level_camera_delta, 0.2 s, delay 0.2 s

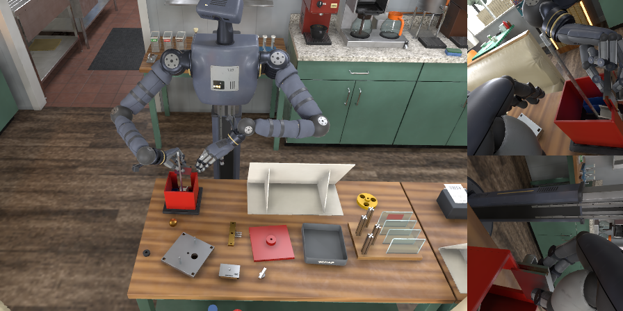R -213 1071 1160, 65 76 -1, 2 0 100, 8, tips 16 36 124, 25 59 125, 5 59 125, -10 43 56, -22 41 51. L -87 996 1104, -27 96 -5, 84 26 47, 96, tips 15 12 123, 21 -106 124, 4 -106 125, -13 -107 122, -28 -104 102. Base. Camera 2000, 1 65 76, 100 -1 0

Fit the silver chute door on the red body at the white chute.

R500507499500498497492t504526489i496485494m500488494r500500500l501500501 L500500500 B500500500
